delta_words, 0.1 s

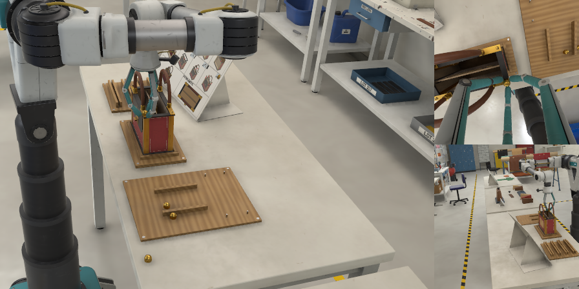R -155 751 1364, 0 100 0, -44 0 -90, 19, tips 0 -16 199, 15 6 199, -12 11 199. Base. Camera 909, 4 53 85, 100 -8 0

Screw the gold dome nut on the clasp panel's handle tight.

R right 1 down 1 away 1 ccw 20 close 7t500503501i496501501m502495500 B500500500
